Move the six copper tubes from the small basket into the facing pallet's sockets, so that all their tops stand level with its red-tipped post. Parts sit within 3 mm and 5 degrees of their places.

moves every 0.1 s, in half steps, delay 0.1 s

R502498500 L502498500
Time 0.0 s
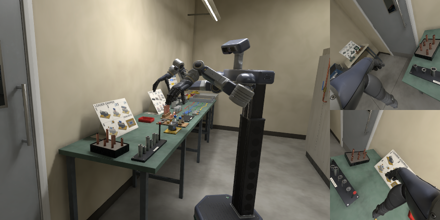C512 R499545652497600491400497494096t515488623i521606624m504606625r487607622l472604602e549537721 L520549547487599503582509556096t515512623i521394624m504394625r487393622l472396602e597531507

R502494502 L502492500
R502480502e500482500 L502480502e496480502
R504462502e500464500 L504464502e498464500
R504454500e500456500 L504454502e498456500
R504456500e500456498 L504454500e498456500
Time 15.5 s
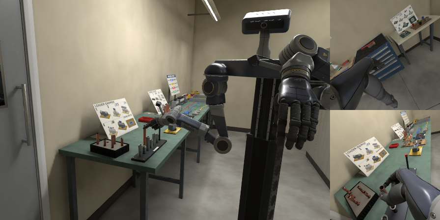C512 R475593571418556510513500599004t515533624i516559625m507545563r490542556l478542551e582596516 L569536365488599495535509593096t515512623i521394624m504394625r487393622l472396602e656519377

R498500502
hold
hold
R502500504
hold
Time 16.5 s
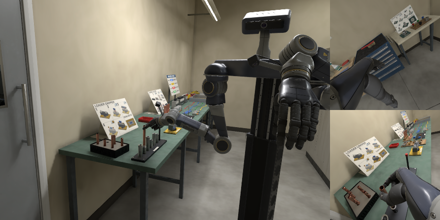C512 R475594571418556510513500599004t515533624i516559625m507545563r490542556l478542551e582597516 L569536365488599495535509593096t515512623i521394624m504394625r487393622l472396602e656519377

R502506502
R502508502
R502508502
R502508502
hold
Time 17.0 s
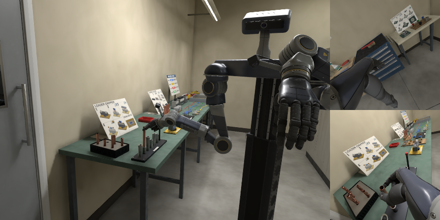C512 R474595571418556510513500599004t515533624i516559625m507545563r490542556l478542551e582596515 L569536365488599495535509593096t515512623i521394624m504394625r487393622l472396602e656519377

hold
hold
R502508500
R502514498
R502520498
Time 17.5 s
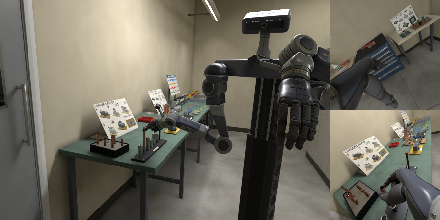C512 R475597571418556510513500599004t515533624i516559625m507545563r490542556l478542551e583596515 L569536365488599495535509593096t515512623i521394624m504394625r487393622l472396602e656519377

R502524500
R502528500
R502526502t501507499i501493498r500501500
R502516502t500502499i500498499
R502506502t500499500i500501500r500499500
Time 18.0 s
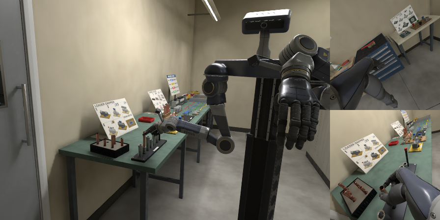C512 R475604570418556510513500599004t515533624i516559625m507545563r490542556l478542551e585595513 L569536365488599495535509593096t515512623i521394624m504394625r487393622l472396602e656519377

Rt500498500i500502500r500499500
R500502502t500497500i500503500
Rt500496500i500504500
hold
Ri499503500m500498503r500500503l501498502
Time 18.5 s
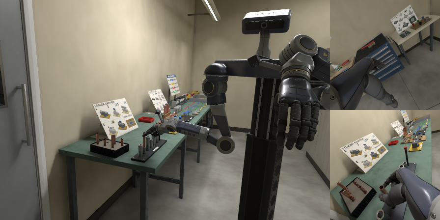C512 R475605570418556510513500599009t515530624i516563625m507545563r490541556l478542551e585595512 L569536365488599495535509593096t515512623i521394624m504394625r487393622l472396602e656519377

R502490502t500496500i499505500m500499503r500499503l501497503
R502472502m500499507r500499507l501498505
R490456501i500503500m500500504
R470448502l500500503
R444454503m500500502r500500502
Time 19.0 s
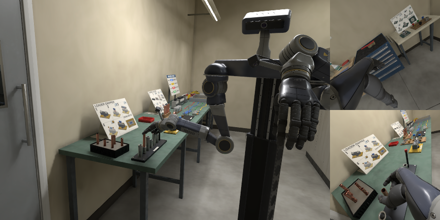C512 R474599570418556510513500599016t515525624i515569626m507544569r490540562l479539556e583596515 L569536365488599495535509593096t515512623i521394624m504394625r487393622l472396602e656519377

R416470504r500500502l500500502
R398486505500500498500m500500502r500500502
R392498503m499500502r500500502l501500502
R392506501m499500502
R396516501m500500502
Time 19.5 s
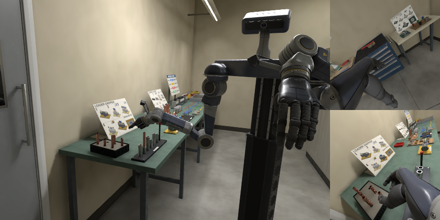C512 R450592570419557511513500599017t515525624i515569626m507543571r490540565l479539559e560597539 L569536365488599495535509593096t515512623i521394624m504394625r487393622l472396602e656519377

R406524501498500498500m500500502
R422532502m500500502
R444534501
R470532502500498500500
R490524501
